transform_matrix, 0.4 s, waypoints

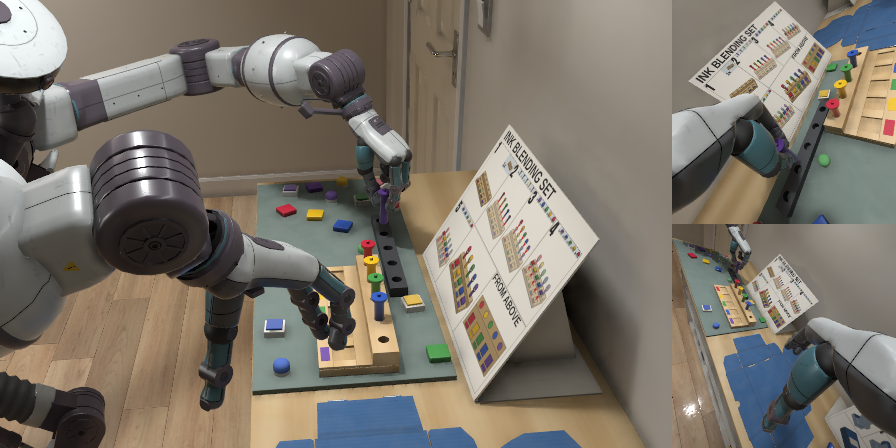R 499 -636 291, 0 0 -100, 87 50 0, 119, tips 21 -14 152, 30 130 154, 6 130 155. L 799 15 112, 2 -2 -100, -65 76 -3, 1, tips 21 -42 153, 25 -72 155, 9 -54 82. Base. Camera 443 -1235 763, 18 86 -48, 98 -22 -3
right matrix: -0.499 0.867 -0.001 0.499 0.867 0.499 -0.003 -0.636 -0.002 -0.002 -1.000 0.291; gripper: 0.119; thumb: 0.021 -0.014 0.152; index: 0.030 0.130 0.154; middle: 0.006 0.130 0.155
left matrix: -0.763 -0.646 0.023 0.799 -0.646 0.763 -0.020 0.015 -0.005 -0.030 -1.000 0.112; gripper: 0.001; thumb: 0.021 -0.042 0.153; index: 0.025 -0.072 0.155; middle: 0.009 -0.054 0.082
base: 0.000 0.000 0.000

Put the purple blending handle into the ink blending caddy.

right matrix: -0.499 0.867 -0.001 0.499 0.867 0.499 -0.001 -0.637 -0.001 -0.001 -1.000 0.291; thumb: 0.021 -0.013 0.152
left matrix: -0.769 -0.639 0.017 0.772 -0.640 0.769 -0.013 -0.076 -0.005 -0.021 -1.000 0.157; gripper: 0.000; thumb: 0.023 -0.052 0.150; index: 0.026 -0.061 0.151; middle: 0.009 -0.056 0.078
